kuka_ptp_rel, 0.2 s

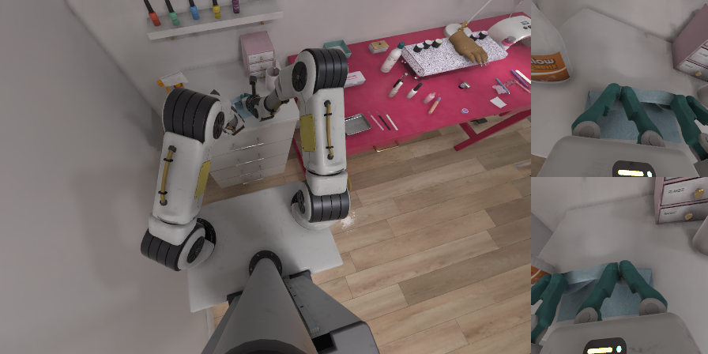R joints 9 45 18 110 -8 -37 -10, 609 -88 74, 87 23 -43, 26 -97 0, 2. L joints -37 46 -10 105 53 -39 -20, 587 11 75, 90 13 -42, 14 -99 0, 2. Torso joints 559. Camera -3 -16 675, 35 -10 -93, -26 -96 0

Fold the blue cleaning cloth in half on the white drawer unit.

R: GRIP(0.0)
L: GRIP(0.0)
